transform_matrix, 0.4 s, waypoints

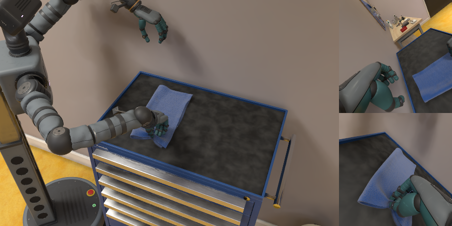R 439 -329 19, 3 3 -100, 65 76 4, 0, tips 15 36 125, 21 52 126, 3 51 125, -13 47 122, -28 49 109. L 549 -50 242, 13 -12 -98, -74 65 -18, 41, tips 15 -19 124, 21 -75 125, 4 -75 125, -12 -75 121, -28 -77 109. Camera 166 -1200 964, 27 68 -68, 93 -36 0
right matrix: -0.758 0.652 0.028 0.439 0.653 0.757 0.031 -0.329 -0.002 0.042 -0.999 0.019; gripper: 0.000; thumb: 0.015 0.036 0.125; index: 0.021 0.052 0.126; middle: 0.003 0.051 0.125; ring: -0.013 0.047 0.122; little: -0.028 0.049 0.109
left matrix: -0.662 -0.738 0.131 0.549 -0.749 0.652 -0.119 -0.050 0.002 -0.177 -0.984 0.242; gripper: 0.041; thumb: 0.015 -0.019 0.124; index: 0.021 -0.075 0.125; middle: 0.004 -0.075 0.125; ring: -0.012 -0.075 0.121; little: -0.028 -0.077 0.109

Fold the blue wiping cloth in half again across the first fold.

right matrix: -0.759 0.651 0.021 0.444 0.651 0.758 0.027 -0.324 0.002 0.034 -0.999 0.042; thumb: 0.021 0.079 0.100; index: 0.019 0.026 0.113; middle: 0.005 0.041 0.119
left matrix: -0.662 -0.738 0.131 0.550 -0.749 0.652 -0.118 -0.050 0.002 -0.176 -0.984 0.241; ring: -0.013 -0.075 0.121
